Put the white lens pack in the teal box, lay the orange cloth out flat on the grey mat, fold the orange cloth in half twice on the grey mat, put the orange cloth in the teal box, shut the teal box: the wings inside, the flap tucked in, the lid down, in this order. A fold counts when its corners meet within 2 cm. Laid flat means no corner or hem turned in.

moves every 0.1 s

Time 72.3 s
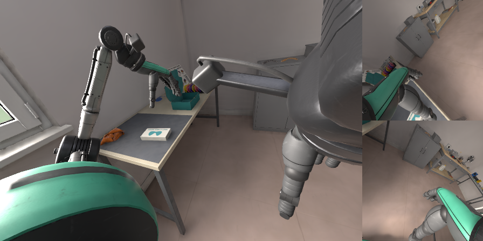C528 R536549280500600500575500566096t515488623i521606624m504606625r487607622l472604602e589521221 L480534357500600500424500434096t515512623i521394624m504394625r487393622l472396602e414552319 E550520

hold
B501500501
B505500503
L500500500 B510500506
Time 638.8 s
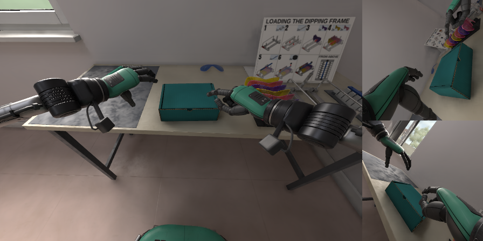C548 R533568323469583546454444570000t532578595i529610621m505541564r490537559l478538555e626549231 L465563340518577561433555450096t515512623i521397625m504395625r488396622l472395602e375537244 E503534

R526473507502506501500 L468483500499495494500
R526472507502507501500 L468484501499496494500i500499500
R525472506502507501500 L468484501499495494500
R524473507502506501500 L468485500499495494500
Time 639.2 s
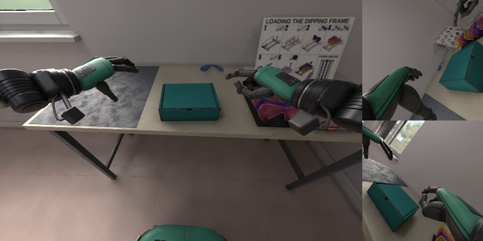C548 R545556326473581552462442572000t532578595i529610621m505541564r490537559l478538555e628538225 L451555340521576562442560445096t515512623i521394624m504394625r487393622l472395602e372532233 E503534

R524475509502506501500 L469485499499496495500
R522477508502505501500 L472486500499496496500
R520479507501505501500 L476486500499496496500
R515483504501504500500 L482489500500497497500
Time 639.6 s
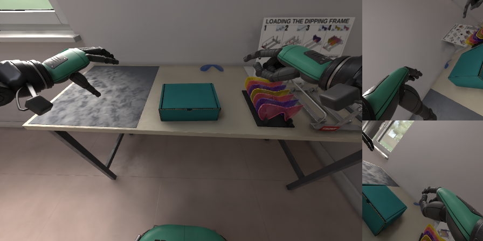C548 R554545330476580556469439573000t532578595i529610621m505541564r490537559l478538555e629531221 L439549340522575562450563441096t515512623i521394624m504394625r487393622l472395602e372527224 E503534

R511488502501503500500 L487493500500498498500
R506494501 L493497500
hold
hold
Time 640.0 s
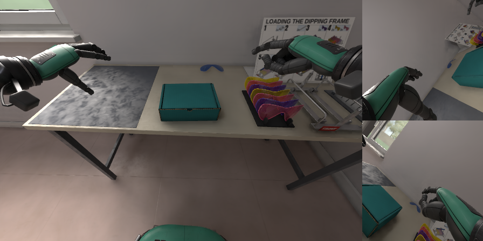C548 R557542331477579557471439574000t532578595i529610621m505541564r490537559l478538555e629529220 L435547340523575562453564440096t515512623i521394624m504394625r487393622l472395602e372526222 E503534

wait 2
Rt500499502m500499501
Rt499485515i498499501m500497511r500498504l500499501
Rt494456530i495497502m500510540r499499529l502496513
Rt489429529i493493504m499541557r497526557l500505539
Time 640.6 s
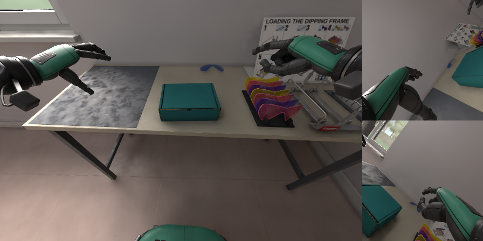C548 R557542331477579557471439574000t531563610i527609622m505538578r490534566l479536558e629529220 L435547340522575562452564440096t515512623i521394624m504394625r487393622l472395602e372526222 E503534

Rt487432516i494495503m499565548r497562557l496539552
Rt488451500i497498501m499556522r498564534l492571533
Rt492473495l496558510
Rm500512499r500517498l496532494
